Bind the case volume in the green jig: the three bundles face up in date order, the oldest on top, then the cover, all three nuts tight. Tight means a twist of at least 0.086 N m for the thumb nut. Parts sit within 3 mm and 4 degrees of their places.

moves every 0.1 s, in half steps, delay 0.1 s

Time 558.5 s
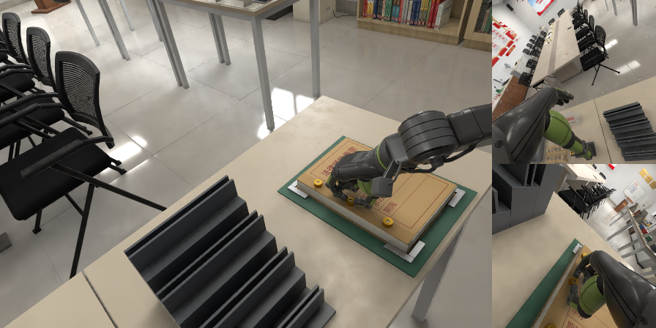C541 R530634362501600500425500566004t516533606i518560609m507545563r490542556l478541551e626582352 L461506304500600500584500446096t515512623i521394624m504394625r487393622l472396602e471508235

hold
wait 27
Rt506511495
hold
hold
hold
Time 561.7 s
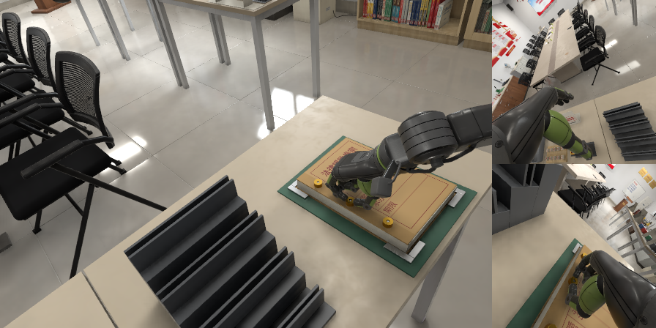C541 R530634362501600500425500566004t518533606i518560608m507545563r490543556l478541551e626582352 L461506304500600500584500446096t515512623i521394624m504394625r487393622l472396602e471508235

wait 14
R501498497502502499500
R500498496502512499500
R500500496501522502500
R500500496501518502500
hold
hold
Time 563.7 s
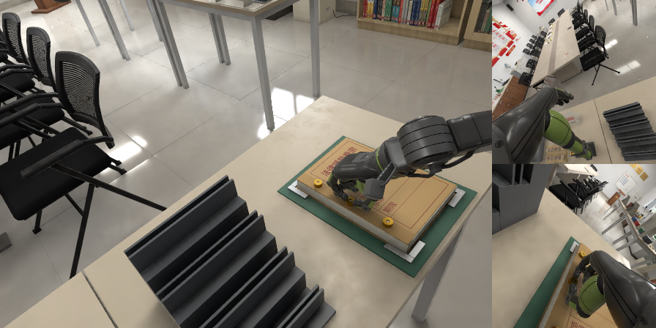C541 R531634362500600500432500573004t518533606i518560608m507545563r490543556l478541551e624585351 L461506304500600500584500446096t515512623i521394624m504394625r487393622l472396602e471508234

hold
hold
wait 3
R500498496500512500500
R500498496500522500500
R500498496500518500500
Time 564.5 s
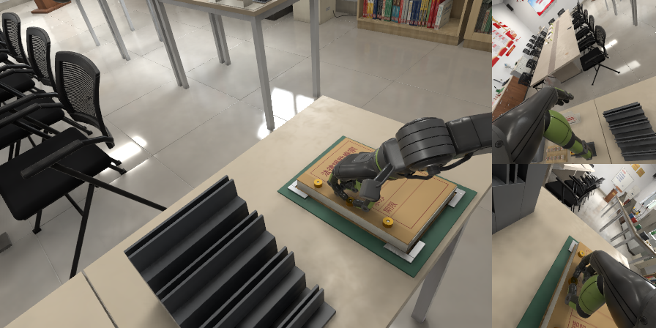C541 R531634362500600500438500578004t518533606i518560608m507545563r490543556l478541551e623587349 L461506305500600500584500446096t515512623i521394624m504394625r487393622l472396602e471508235

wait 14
Rt503512494
hold
hold
hold
hold
hold
hold
hold
hold
hold
hold
hold
hold
hold
Rt502506497i501492496
Rt501500500i500499500
Rt500498500i500502500
R501496497t500495501i500504500
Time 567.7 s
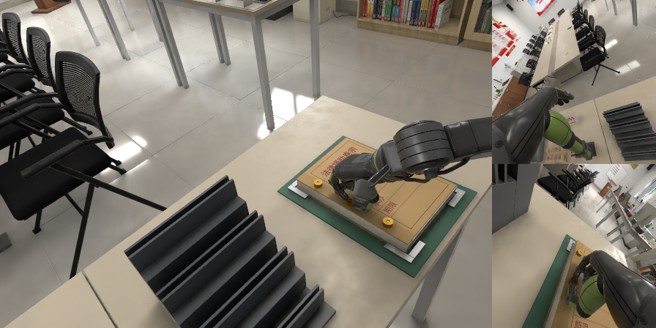C541 R530634362500600500440500580004t518533606i518560608m507545563r490543556l478541551e622588349 L461506304500600500584500446096t515512623i521394624m504394625r487393622l472396602e471508234

R501490497t499491500i499510499m500499503r500499502l500499501
R500482500i499510499m500500506r500498504l501497503
R498476501500494500500t499496499i499506499m500498507r500499503l500498505
R497476503500486500500i500501500m500500506r500499506
R489480511502480499500t500501500i500499500m500500505
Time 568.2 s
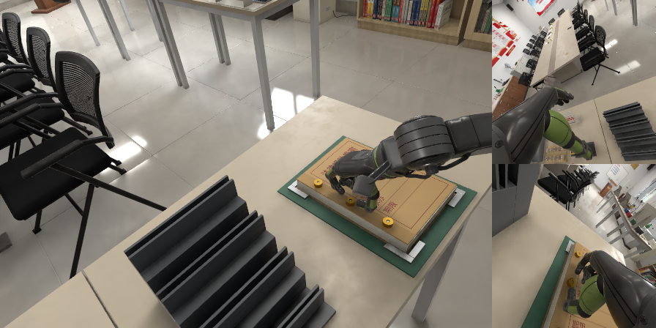C541 R530631362500600500438500578018t517524606i517571608m507543569r490541560l479539555e622586351 L461506304500600500584500446096t515512623i521394624m504394625r487393622l472396602e471508235

R480486519502476499500i500499500r500499505l501500502
R470492527500472500500m499500503r500500502
R465496536498470501500r500500502l500500502
R462500539500470500500m500500501r500500501l500500502
R463500537501470502500
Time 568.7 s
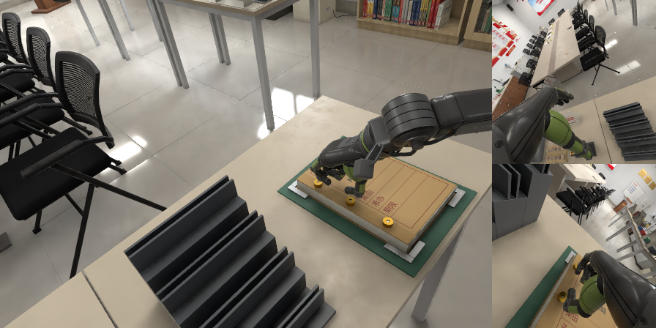C541 R523629370501600500421501561017t517525606i517570608m506543574r490541565l479539558e618581356 L461506304500600500584500446096t515512623i521394624m504394625r487393622l472396602e471508235

R470502532501472502500
R478504524501474502500l500500501
R486508514501478502500
R494512507500484500500
R498514501
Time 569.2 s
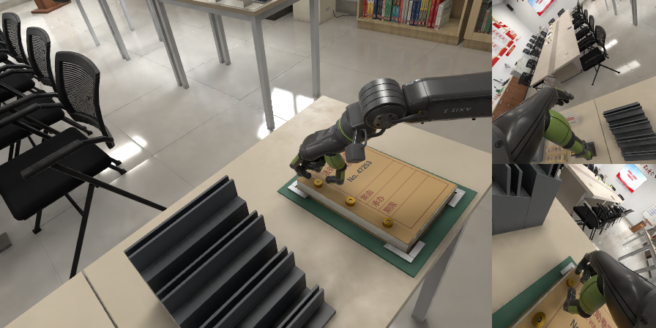C541 R517631377500600501409500541017t517525606i517570608m506543574r490540566l479539559e615580358 L461506304500600500584500446096t515512623i521394624m504394625r487393622l472396602e471508234

R500512496
R500510496
R501504497
R501502497
hold
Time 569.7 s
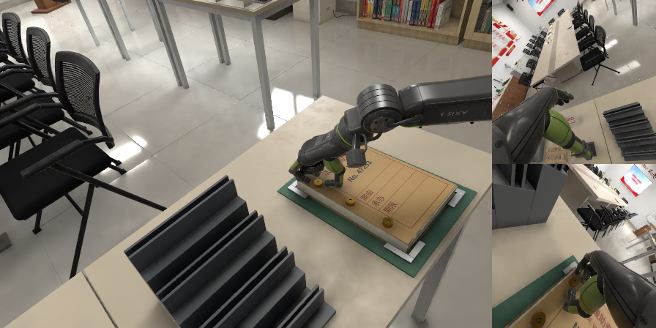C541 R516634377501600500408500539017t517525606i517570608m506543574r490540566l479539560e614580358 L461506304500600500584500446096t515512623i521394624m504394625r487393622l472396602e471508234

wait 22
R501496497
R501494497t500505500i500495500
hold
Ri500495500
Ri500495500
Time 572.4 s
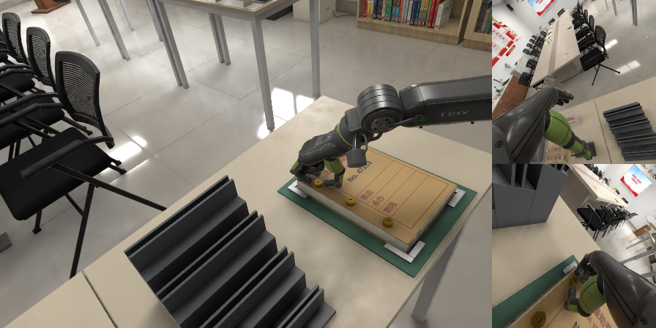C541 R517634377501600500408500539011t517529606i517566608m506543574r490540566l479539560e615580358 L461506304500600500584500446096t515512623i521394624m504394625r487393622l472396602e471508234

Ri500495500
Rt500501500i500495500
Rt500503500i500495500
Rt500504500i500500499
Rt501501499i501498498
Rt501506497i501493496m500500498r500500498l500500498
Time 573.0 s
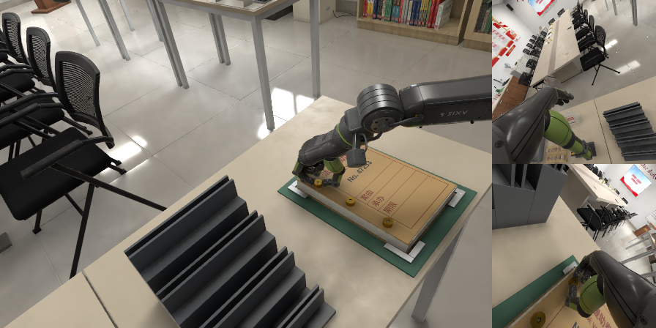C541 R517634377501600500408500539005t517531606i518561608m507543574r490540566l479539560e615580358 L461506304500600500584500446096t515512623i521394624m504394625r487393622l472396602e471508234

Rt502511494i503487494m500500497r500500497l501500497
Rt502512494i503486493m500500497
Rt501513494i502486493m500500497r500500497l501501497
R500498496i500486492m500500497r500500497
Rm500500497l500500498
Rt502513493m500500497r500500497l500500498
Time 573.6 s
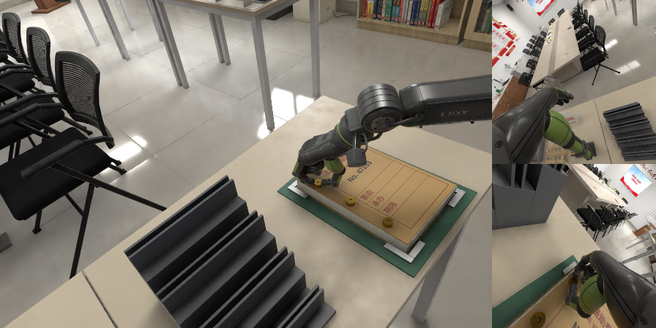C541 R516634377500600500408500539004t517532606i518560608m507544570r490540562l479540555e614580358 L461506304500600500584500446096t515512623i521394624m504394625r487393622l472396602e471508234

hold
Rm500500497r500501497l500501498
hold
Rm500500497l500501498
R502498499500508500500m500501498r499501498
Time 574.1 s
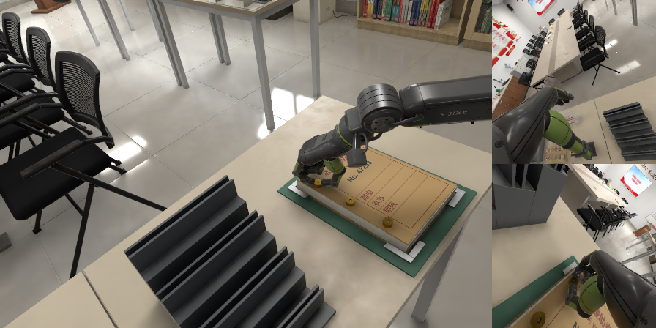C541 R516634377500600500408500539004t518533606i518560608m507544565r490541558l479540552e614580358 L461506304500600500584500446096t515512623i521394624m504394625r487393622l472396602e471508235

R502498499500514500500
R502498499500512500500
hold
hold
hold
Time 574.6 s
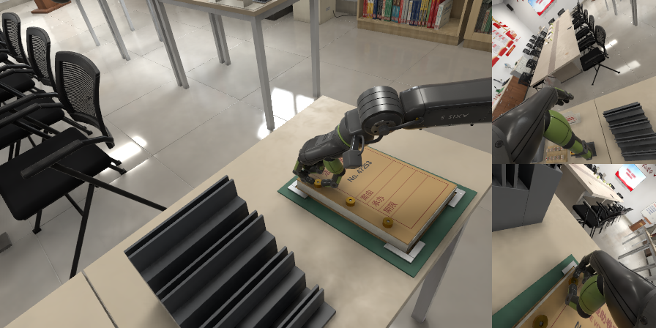C541 R516634377500600500411500545004t518533606i518560608m507545564r490542556l478541551e614581357 L461506304500600500584500446096t515512623i521394624m504394625r487393622l472396602e471508235

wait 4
R502498499500508500500
R502498499500514500500
R502498499502512499500
hold
hold
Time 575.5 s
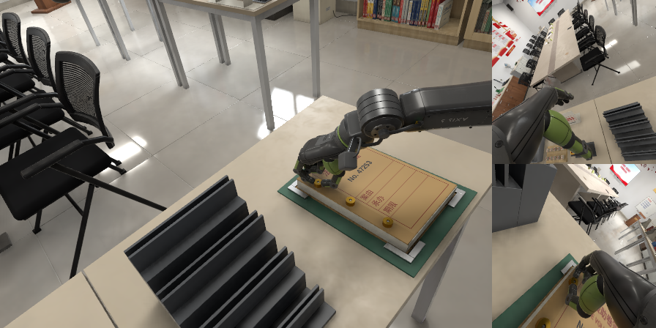C541 R517634377500600501414500551004t518533606i518560608m507545564r490542556l478541551e614582357 L461506304500600500584500446096t515512623i521394624m504394625r487393622l472396602e471508235

hold
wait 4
R502498499500508500500
R504496498500514500500
R504496498500512500500
hold
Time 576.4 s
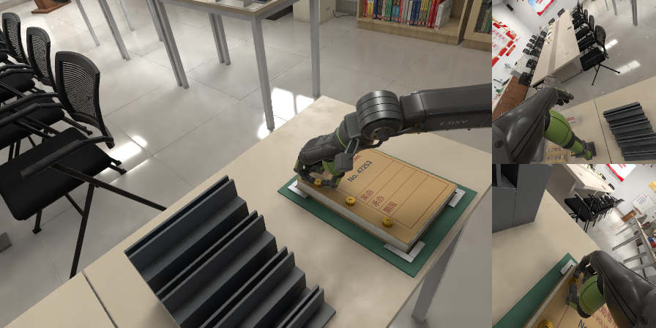C541 R517634377500600501418500557004t517533606i518560608m507545564r490542556l478541551e614584356 L461506304500600500584500446096t515512623i521394624m504394625r487393622l472396602e471508235

hold
hold
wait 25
R504498500500510500500e495514493
R504498500500518500500
R504498500500514500500
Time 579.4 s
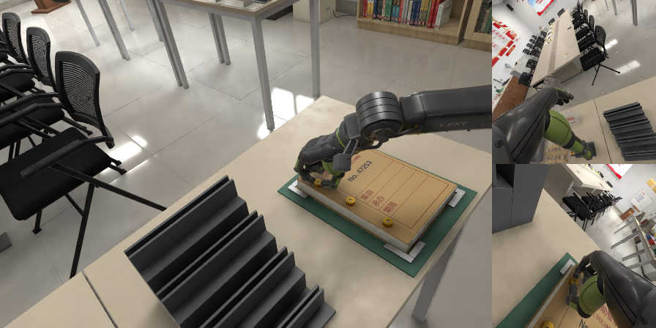C541 R517634377500600501420500561004t517533606i518560608m507545564r490542556l478541551e613586355 L461506304500600500584500446096t515512623i521394624m504394625r487393622l472396602e472508235

hold
hold
hold
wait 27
Rt503513494i503485491m500501499r500501499l500501500
hold
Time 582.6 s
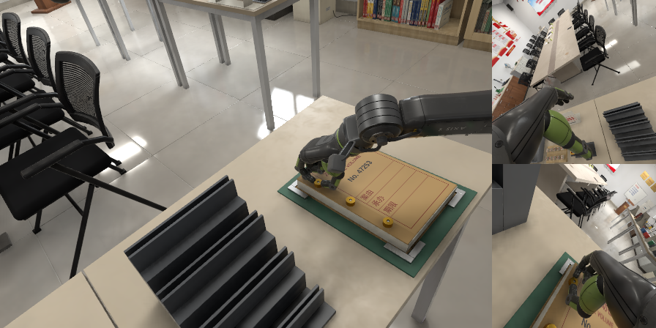C541 R517634377500600500423500564004t517533606i518560608m507545564r490542556l478541551e613586355 L461506304500600500584500446096t515512623i521394624m504394625r487393622l472396602e472508235

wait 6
Rt502508497i502491495
R504496500t500501499i500498499
Rt500498500i500502500
R502496499t500499500i500501500
R501488497t500497500i500503500
R500478496t500499500i500501500
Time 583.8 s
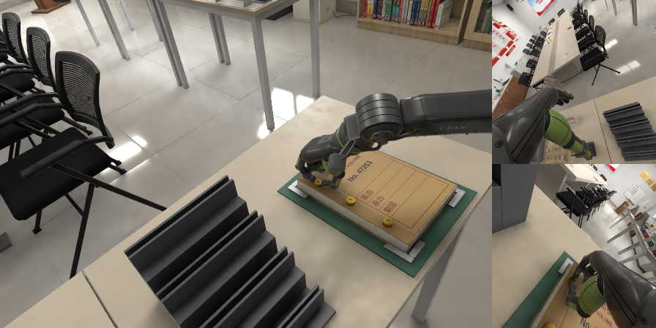C541 R517633378500600500423500564007t518531606i518562609m507546563r490543556l478542551e613586355 L461506305500600500584500446096t515512623i521394624m504394625r487393622l472396602e472508235

R498466496t498489500i498512499m500499503r500499502l500499502
R499458498t499495500i499506499m500498507r500499503l501498503
R502452499500504500500t498486503i497515501m500498507r500498507l501498506
R504448500500506500500t499486511i498519515m500499507r500500505l500499503
R512442502500508500500t499478517i499531517m500500505r500499503l500500502
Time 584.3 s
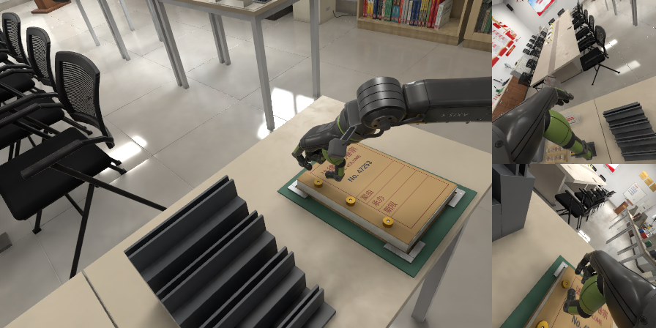C541 R518624378500600501424500565024t516519609i516575610m507543569r490541561l479540555e613582358 L461506304500600500584500446096t515512623i521394624m504394625r487393622l472396602e472508235

R519438505500510500500t499473513i500525511r500500502l500500502
R529436512500512500500t500478505r500500502e515474511
R540438518500512500500t499487500i500504499m500500501r500500502
R552444526499512498500r500500502l500500502
R561448533499512498500
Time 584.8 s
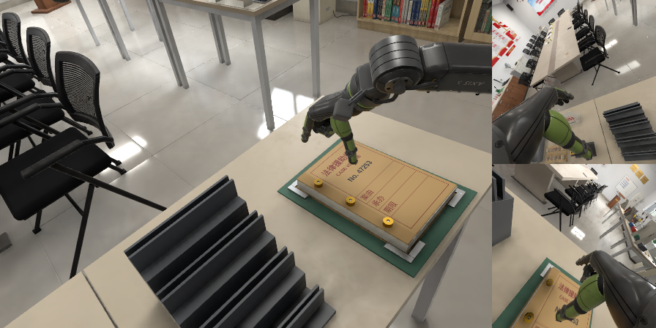C541 R525608381500600501431500573070t515489623i515604624m507543574r490541564l478540558e619572361 L461506304500600500584500446096t515512623i521394624m504394625r487393622l472396602e472508235

R572454538500512500500t500499500r500500502e564426504
R574460539500510500500
R560472529500508500500l501499500e556384501
R535482518e528352506 Le500500500
R529488514500502500500e508340499 Le501498502
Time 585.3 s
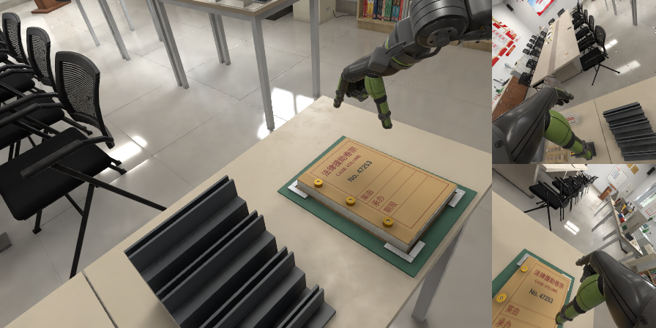C541 R542599391500600500438500579071t515487623i515604624m507543574r490541566l479539559e634543362 L462506305500600500584500446096t515512623i521394624m504394625r487393622l472396602e471508234

R535488516500504500500
R538484519500506500500
R551486524500506500500
R574484537500508500500
R584484541500508500500
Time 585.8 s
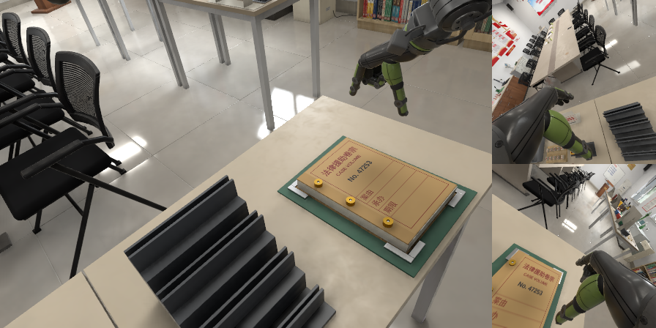C541 R553596397500600500442500581071t515487623i515604624m507543574r490541566l479539559e636515356 L461506304500600500584500446096t515512623i521394624m504394625r487393622l472396602e471508234

R581488538500506500500
R568490533502506499500
R556492525502506499500
R542496517
R526496511
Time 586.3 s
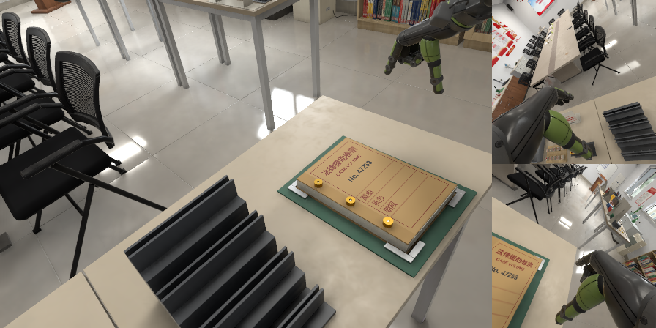C541 R571594406500600501446499584071t515487623i515604624m507543574r490541566l479539559e638504349 L461506304500600500584500446096t515512623i521394624m504394625r487393622l472396602e471508234

R515496505
hold
hold
hold
hold
R494498492t500508502i500492501
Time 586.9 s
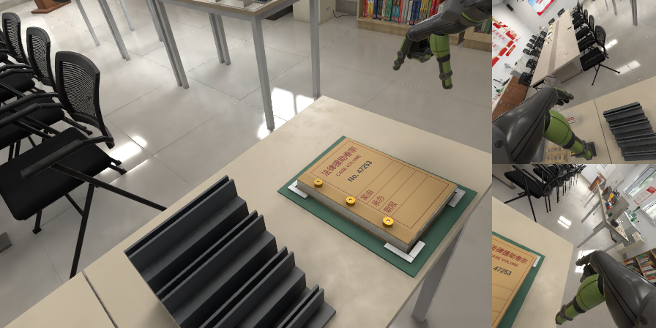C541 R574594408500600501446500584071t515487623i515604624m507543574r490541566l479539559e638503348 L461506304500600500584500446096t515512623i521394624m504394625r487393622l472396602e471508234

R487498484t500512502i500488501
R477498471500498500500t500512501i500489500
R469500461500494500500t500510499
R460502450500492500500t500509493i500493490
R451504444500492500500t500511487i500493489
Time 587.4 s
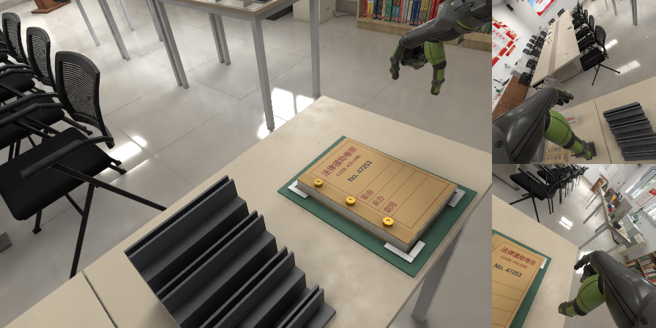C541 R567594400501600501444500583046t515504623i515588624m507543574r490541566l479539559e638505349 L461506304500600500584500446096t515512623i521394624m504394625r487393622l472396602e471508234

R444506439500492500500t501511484i501489484
R438510433500490500500t501511487i501490489
R435514432500488500500t501512493i501490494
R436520433500488500500t500504499i500501500r500500499
R438524434498488501500t500510497i501492497m500500498r500500498l500501499
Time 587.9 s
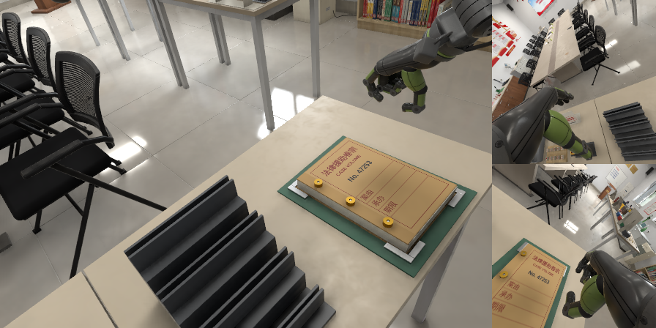C541 R552597385501600501437500578022t516521607i516573608m507543574r490541566l479539559e637515355 L461506304500600500584500446096t515512623i521394624m504394625r487393622l472396602e471508234

R444530437498486501500t500501500i500496500m499500500r500499500l500501500
R449532439500486500500m500500501
R453534444500486500500t501499501i500500501r500500501l500500501
R458536450500486500500t501506498i501493497m500500499r500501499l500500499
R463540457500486500500t500501500i500500499m500501500r500501500l500499500
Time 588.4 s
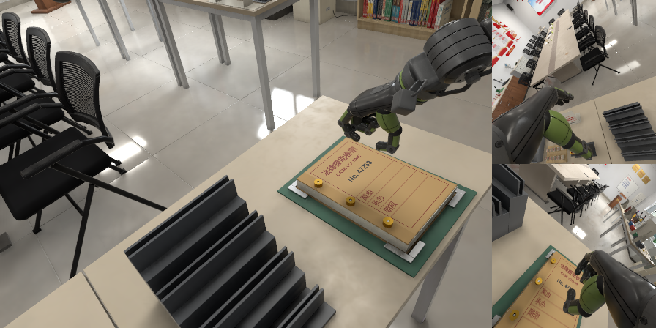C541 R537607369501600500427501568016t517525606i517568607m506543574r490540566l479539559e631554362 L461506305500600500584500446096t515512623i521394624m504394625r487393622l472396602e471508234

R472546464500486500500i500501500
R480550472500488500500m500500501
R485548480500490500500
R489546485501492502500
R494544490
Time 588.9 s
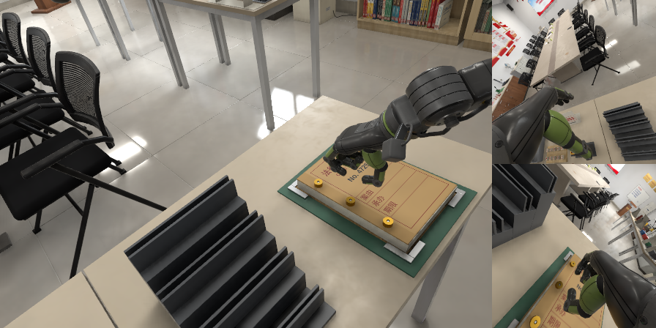C541 R531619363501600500421501561017t517524606i517569607m506544574r490541566l479539559e627567360 L461506304500600500584500446096t515512623i521394624m504394625r487393622l472396602e471508234

R496542491
R498536494
R498530496
R502524499
R503520497
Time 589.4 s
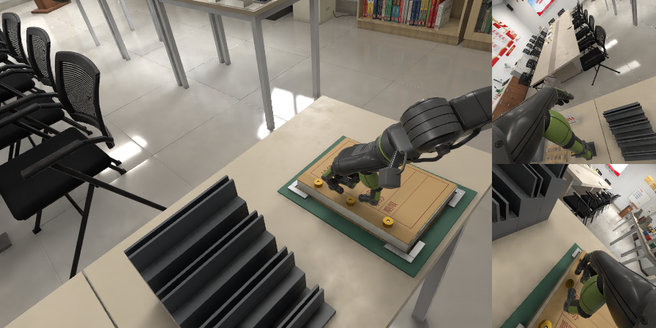C541 R530630361500600500420500560017t517524606i517569607m506543574r490541566l479539559e626574357 L461506304500600500584500446096t515512623i521394624m504394625r487393622l472396602e471508234

R501514497
R501510497
R501506497
R501504497
R499500498
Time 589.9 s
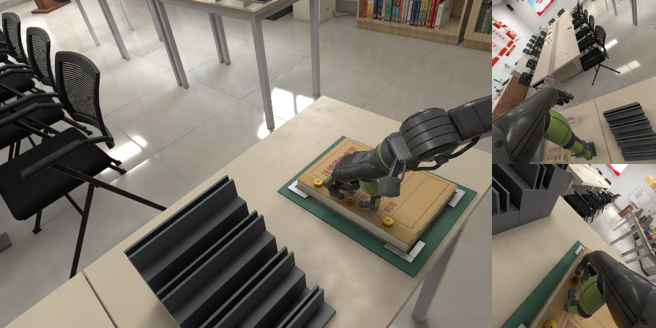C541 R530634361500600500420500560017t517524606i517569607m506543574r490541566l479539559e626575357 L461506304500600500584500446096t515512623i521394624m504394625r487393622l472396602e472508234

hold
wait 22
R502498499
R501500502t501505500i500496501
hold
Ri501495500
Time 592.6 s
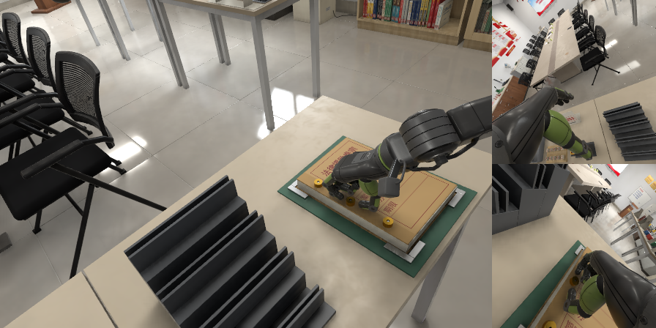C541 R530634362500600500420500560014t517526607i517567608m506543574r490541566l479539559e626575357 L461506304500600500584500446096t515512623i521394624m504394625r487393622l472396602e472508234

Rt500502500i501495500
Ri501495500
Rt500502500i500495500
Rt500503500i500499500
Rt500504500i500500499
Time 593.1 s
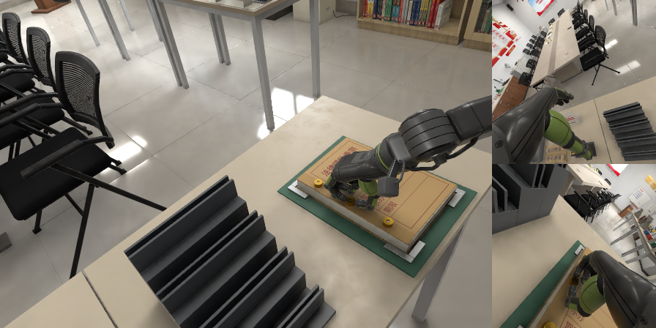C541 R530634362500600500420500560007t517530607i518562609m506543574r490541566l479539559e626575357 L461506304500600500584500446096t515512623i521394624m504394625r487393622l472396602e472508234

Rt500499499i500498499
Rt501504498i501493497m500500498r500500499l500501499
Rt501509495i502488494m500500497r500500497l501500497
Rt502513494i503485492m500500497
Rt501512494m500500497r500500497l501501497
Rt501513494m500500497r500500497l501500497
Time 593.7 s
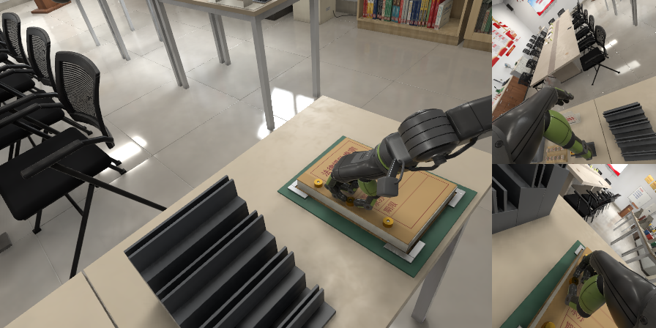C541 R530634362500600500420500560004t518532606i518560608m506543571r490541563l479539557e626575357 L461506305500600500584500446096t515512623i521394624m504394625r487393622l472396602e471508234

Rm500500497
Ri503485492m500500497r500500497l500500498
Rm500500497r500500497l500500498
hold
Rm500500497r500501497l500501498
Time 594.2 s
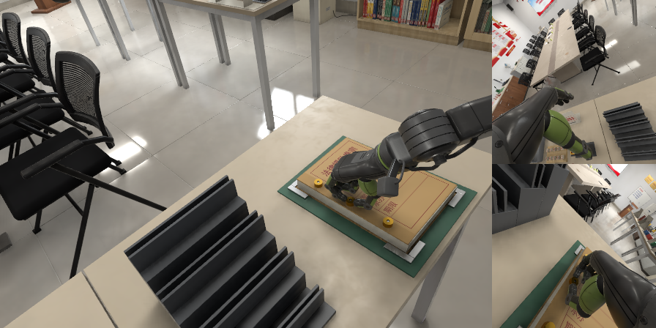C541 R530634362500600500420500560004t518533606i518560608m506544566r490540559l479539553e626575357 L461506304500600500584500446096t515512623i521394624m504394625r487393622l472396602e471508234

hold
R503498497500508500500
R503498497500514500500m500501498r499501499l500501499
R501498497500510500500
hold
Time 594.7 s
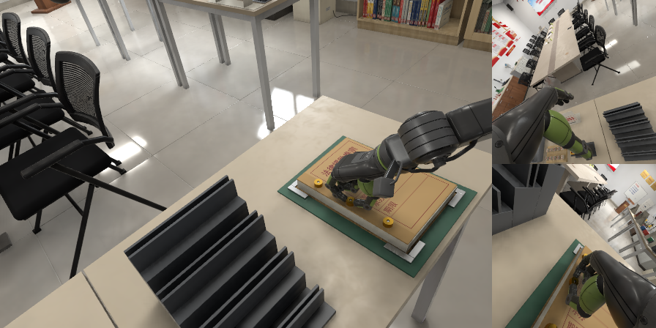C541 R530634362500600500424500565004t517533606i518560608m506544563r490542557l478541551e625577356 L461506304500600500584500446096t515512623i521394624m504394625r487393622l472396602e471508234

Rr500502499l500501500
hold
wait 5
R503498497500508500500
R503498497500516500500
R503498497
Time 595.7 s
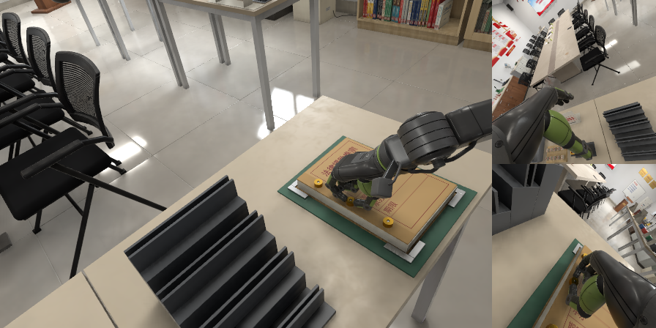C541 R530634362500600500427500568004t517533606i518560608m506545563r490543556l478542551e625579355 L461506304500600500584500446096t515512623i521394624m504394625r487393622l472396602e472508234

hold
hold
hold
hold
hold
hold
hold
hold
hold
hold
hold
hold
hold
hold
hold
hold
Rt504513493
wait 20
R503498497500510500500
